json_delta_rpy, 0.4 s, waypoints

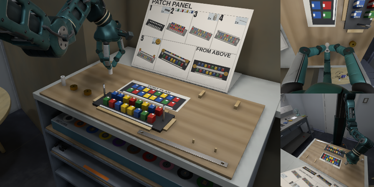R 653 -91 87, -1 0 -100, -53 85 1, 10, tips 0 -13 151, 11 6 151, -11 7 151. Base. Camera -178 -289 464, 86 9 -51, 10 -99 0

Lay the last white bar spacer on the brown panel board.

{"arm": {"position": {"x": 8.2, "y": 0.2, "z": -42.3}, "rotation": {"roll": 0.0, "pitch": -0.8, "yaw": 0.0}, "grip": 0.00, "thumb": {"thumb_x": 0.0, "thumb_y": 7.8, "thumb_z": -4.0}, "index": {"index_x": -10.9, "index_y": -6.9, "index_z": -6.9}, "middle": {"middle_x": 10.8, "middle_y": -5.9, "middle_z": -6.2}}}
